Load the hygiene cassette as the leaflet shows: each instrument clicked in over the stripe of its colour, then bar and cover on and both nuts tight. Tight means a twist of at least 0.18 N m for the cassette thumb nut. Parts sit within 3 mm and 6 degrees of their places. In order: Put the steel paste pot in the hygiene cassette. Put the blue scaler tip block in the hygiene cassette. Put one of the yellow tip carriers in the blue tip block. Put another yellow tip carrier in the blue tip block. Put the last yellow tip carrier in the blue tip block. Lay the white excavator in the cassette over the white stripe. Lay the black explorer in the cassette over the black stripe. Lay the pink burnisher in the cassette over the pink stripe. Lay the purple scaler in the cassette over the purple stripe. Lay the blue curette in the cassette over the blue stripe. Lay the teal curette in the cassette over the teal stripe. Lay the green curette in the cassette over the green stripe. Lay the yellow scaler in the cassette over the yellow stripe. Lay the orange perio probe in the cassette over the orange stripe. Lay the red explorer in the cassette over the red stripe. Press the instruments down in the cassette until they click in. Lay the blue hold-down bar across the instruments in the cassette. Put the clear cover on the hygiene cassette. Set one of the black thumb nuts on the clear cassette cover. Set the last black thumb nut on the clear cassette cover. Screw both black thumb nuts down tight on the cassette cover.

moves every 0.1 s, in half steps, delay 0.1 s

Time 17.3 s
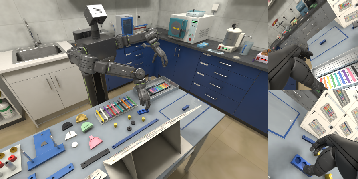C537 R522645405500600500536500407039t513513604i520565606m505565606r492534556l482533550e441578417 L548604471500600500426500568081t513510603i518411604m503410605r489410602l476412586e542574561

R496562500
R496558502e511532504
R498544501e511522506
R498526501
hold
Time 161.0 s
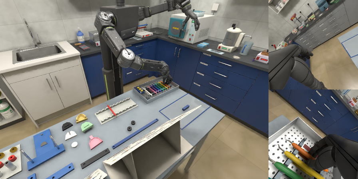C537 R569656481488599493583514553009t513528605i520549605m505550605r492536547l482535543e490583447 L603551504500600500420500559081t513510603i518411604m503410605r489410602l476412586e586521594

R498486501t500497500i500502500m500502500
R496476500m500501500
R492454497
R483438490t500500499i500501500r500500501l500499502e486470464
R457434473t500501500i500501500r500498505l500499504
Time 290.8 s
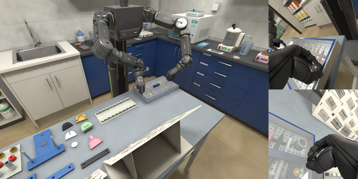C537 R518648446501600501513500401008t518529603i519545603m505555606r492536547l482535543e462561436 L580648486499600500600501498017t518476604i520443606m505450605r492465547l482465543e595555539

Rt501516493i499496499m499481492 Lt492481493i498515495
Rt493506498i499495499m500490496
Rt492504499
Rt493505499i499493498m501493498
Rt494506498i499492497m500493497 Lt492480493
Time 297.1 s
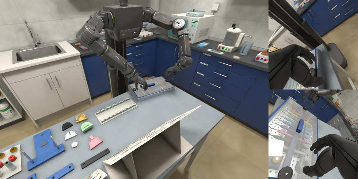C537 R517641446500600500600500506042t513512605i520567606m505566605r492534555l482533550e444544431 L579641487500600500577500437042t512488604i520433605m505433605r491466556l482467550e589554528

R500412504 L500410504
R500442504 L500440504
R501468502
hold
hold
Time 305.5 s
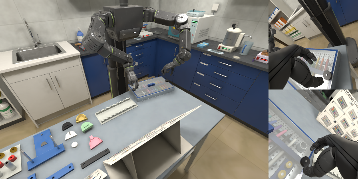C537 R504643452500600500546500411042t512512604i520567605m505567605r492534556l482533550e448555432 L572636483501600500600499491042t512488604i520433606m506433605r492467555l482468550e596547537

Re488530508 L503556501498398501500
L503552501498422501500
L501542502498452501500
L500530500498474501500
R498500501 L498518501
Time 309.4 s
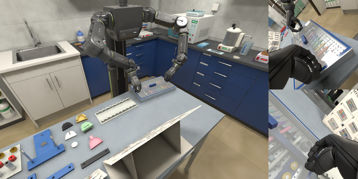C537 R510648449500600500554500416013t513523604i519546603m506551604r492535547l482535543e448559434 L575648485500600500587500550016t512473603i520443605m504447605r492464547l482465543e599553548

R527498486500490500500t501519493m499490496e496506502 L515498513500490500500t501485495i498516495m501511496
R522496486t501520493m499489495 L514498511502492499500
R517498488497494499500 L512500512502494499500
R512498492t501522492i500499499 L511500510
R507498495t500522492 Li496518494
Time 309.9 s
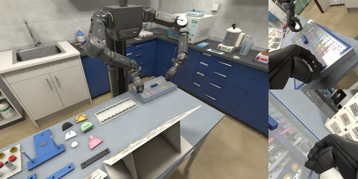C537 R515648446500600500559500419010t514524604i518541602m505551604r491536547l482535543e448560434 L577648486500600500584500555017t513473604i521442606m506446606r492464547l482465543e600552550

hold
R501498497500500500500
L507500506499500498500
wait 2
Rt499522492i500500501
Rt499517495m500492497
Rt500506499i500500499m500497499 Lt499485495i498519494
R501496497t500499500i500500499m500501500
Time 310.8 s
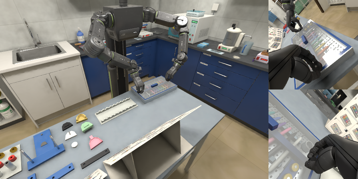C537 R515648446500600500559500420010t514524604i519542603m505551605r491536547l482535543e448560434 L577648487500600500584500555017t513473604i520441606m506446606r492464547l482465543e600552550

Rt500499500i500501500
R497494499t500499499i500503500m500502499
R490494502t500500499i500503500m500503500
R484492503t499497499i501509501m500506500r500499501l500499501
R484494503t497491500i502519503m500511501r500499504
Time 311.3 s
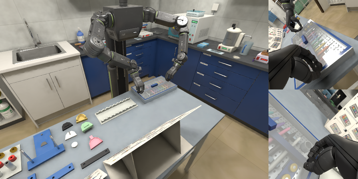C537 R515647446500600500559500419016t515520604i519544602m505553604r491536547l482535543e447560434 L577648487500600500584500555017t513473604i521442606m506446606r492464547l482465543e601552550

Rt497491500i501522502r500499503l500498504
R495498502t498496500i500520501m500507500r500499506l500499503
Ri500506500
Ri500498500m501501500l500500501
Rr500500502l501500501
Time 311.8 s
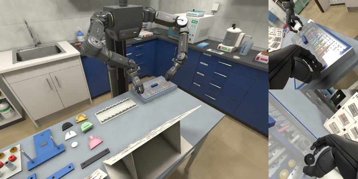C537 R513647445500600500559500419042t512513604i520570605m505565605r491534553l482533546e445559434 L577648487500600500583500555017t513473604i521442606m506446606r492464547l482465543e601552550

hold
Rl500500501
Rl500500501
R504498505l500500501
Rl500500501
Rl500500501
Rl500500501
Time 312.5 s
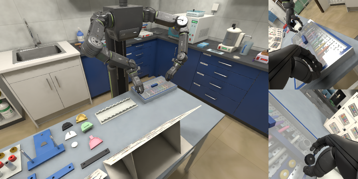C537 R513647446500600500559500419040t512513604i520565605m506565605r491534555l482533548e445560434 L577648487500600500583500555017t513473604i521442606m506446606r492464547l482465543e601552550

Rl501500501
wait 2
Rt500505500i500495500m500495500l500500501 L497500503t498486495i497520493
R502500504 L490500502
R502502504m500495500 L488500503500500500500
R500502504t500503500i500496500m500495500 Lt499483494i497517494m499509496
R499502503t500503500i500496500m500495500
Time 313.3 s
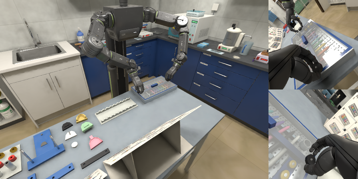C537 R514647446500600500559500419030t512517604i520560605m506560605r491534556l482533550e446560434 L576648486500600500583500556017t512477604i520445605m506449605r492464547l482465543e600552550

R497502503m500495500 Lt500480494
Rt500503500i500496500m500495500
R497502503t500503501m499500500
Rt500499500i500496500
Ri500496500
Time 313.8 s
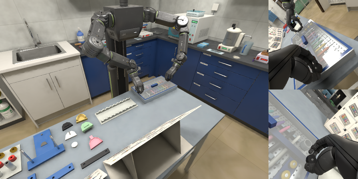C537 R514648446500600500559500419023t513520605i520555605m505557606r491534556l482533550e446560434 L576648487500600500583500556017t512477604i519445605m505449605r492464547l482465543e601552550

R498502501t500498500
R498500501t500501500i499500500
Rt501509498i499498499m500495498r500500499l500500499
Rt501518496i499494498m500491497r500500497l500500498
Rt501519494i499492497m500490496l501500498
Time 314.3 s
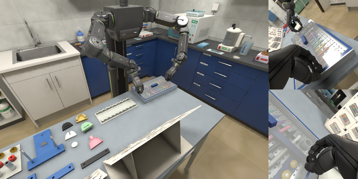C537 R513648446500600500559500419021t513522604i520552605m505557605r491534555l482533550e446560434 L576648487500600500583500556017t512477604i519445605m505449605r492464547l482465543e600552550

Rt501513496i499494498m500492497l501501498
Rt500514496i499493498m500491497r500500498l501501498
Rt500515496m500490497r500500498
Rt500516496i499492498r500500498l500500498 L495500502500504500500
Rt500517495m500490496r500500498l500500498 L495500502500524500500t501480493m500507497
Rr500500498 L495500502500546500500
Rt500518494m500489495r500501498l500500498 L495500502500566500500
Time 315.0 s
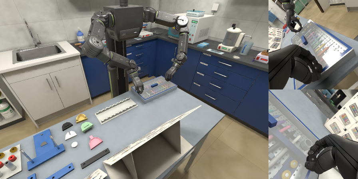C537 R514648446500600500559500419017t514523604i520550605m505556605r492534550l482534545e446560434 L576648487501600500586500551017t512477604i519445605m505449605r492464547l482465543e600552549

Rr500501498 L495500504500574500500
Rt500520493i498493497l500501498 L493500505500578500500t498479493m501504498
Ri498492497m499488496r500501499 L494498507500576500500
Rr500501499 L494498507501558502500t493479493m501502499
hold
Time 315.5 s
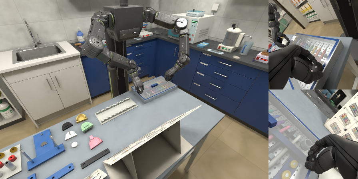C537 R514648446500600500559500419017t514523604i520550604m506555605r492535548l482535543e446560434 L576648486501600499599499511017t516477604i519443605m505452604r492464547l482465543e597555542

Lt496482494i499518494
hold
hold
hold
R496498502t500515495i499494498m500491496 Lt498487496i498514496m501500500
R496496502t500505499i500498500m500497499 L499496507t499495499i499505499m501500500
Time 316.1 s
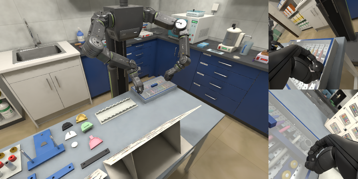C537 R514648446500600500559500419017t514523604i520550605m505556606r492536547l482535543e446560434 L576648486500600499600500497014t513475604i520444605m505453604r492464547l482465543e595556539

R496494502t500499500i500501500m500501500 L499494507t500501500i500499500m500499500
R496492502t500499500i500501500m500501500 L499490507t500501500i500499500m500498500
R495480504t500499500i499502500m500502500 L497478508t500502500i500499500m500497500
R494460507t500498500i499502500m500502500 L496458511t500502500i500499500m500497500e509466500
R490424513t499495500i500507500m500505500r500500501l500500501e484456489 L488424518t500506500i500495500m500492500r500501501l500501501e521446523
R484394518t499490500i500514500m500509500r500499504e475438487 L483394525t500511500i500490499m500483500r500502503l500500502e529432542
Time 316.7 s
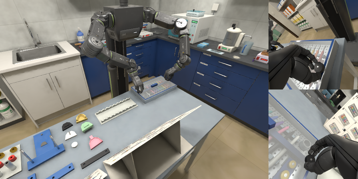C537 R513646446500600500559500419023t514521604i520554605m506559606r492536547l482535543e445559433 L576646487500600500600500496019t513477604i520441606m505450605r492464547l482465543e596554540

R480388520t499493500i500512500m500507499r500499503l500498504 L481388526i500492499m500485500r500501505l500502504e528434549
R480400520r500499506l500499503 L484400523i500497500m500491501l500501502
R485434515r500499504l501499505 L489432516r500500502l501502503
R491464509r500499504 Lr500500502l501501503
Rr500500502l501499502 L497484503i500501500
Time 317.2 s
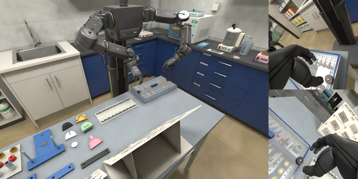C537 R510627449500600499559499419042t513512604i520567605m506567605r492534553l482533547e439549432 L573627491500600499600500496042t513488604i520433605m505434605r492466552l482467546e601542548

Rl500500501 Lr500500502
Rl500500501 Lr500500502l500500501
R499498503
hold
Lr500500501
R498498501
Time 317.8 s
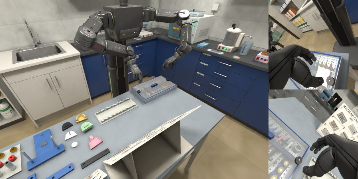C537 R510625450500600500559500419042t513512604i520567605m506567605r492534555l482533550e439548432 L573625491500600500600500496042t513488604i520433606m505434606r492466555l482468550e601541548

hold
R496498502
hold
hold
R498500501
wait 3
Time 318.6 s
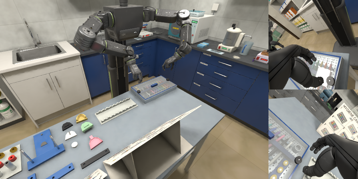C537 R509625449500600500559500419042t513512604i520567605m506567605r492534555l482533550e438548432 L573625491500600500600500496042t513488604i520433606m505434606r492466555l482468550e601541548

hold
hold
hold
hold
hold
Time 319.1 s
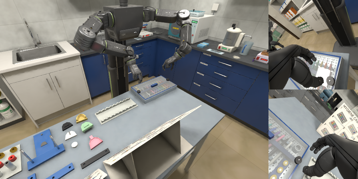C537 R509625449500600500559500419042t513512604i520567605m506567605r492534555l482533550e438548432 L573625491500600500600500496042t513488604i520433606m505434606r492466555l482468550e601541548

done
